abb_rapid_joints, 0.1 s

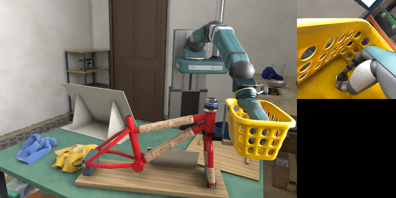R joints -1 75 45 23 0, 836 24 937, 0 0 -100, 100 1 0, 13, tips 15 26 124, 15 65 125, 7 44 70. Torso joints 756. Base. Camera 1439 -322 1234, -97 2 -26, 2 100 2
MoveAbsJ [-0.6,75.1,44.9,23.1,-0.1], vmax, fine, tool0;
g_MoveTo 13.5;
Set_thumb [15.4,26.0,124.5];
Set_index [14.9,65.3,125.2];
Set_middle [6.7,43.8,70.1];
Set_torso [756.1];
Set_base [0.0,0.0,0.0];

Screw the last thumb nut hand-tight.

MoveAbsJ [-0.6,75.2,44.8,23.2,-0.1], vmax, fine, tool0;
g_MoveTo 15.7;
Set_thumb [7.7,26.1,124.5];
Set_index [22.9,65.7,125.2];
Set_middle [6.6,43.7,70.1];
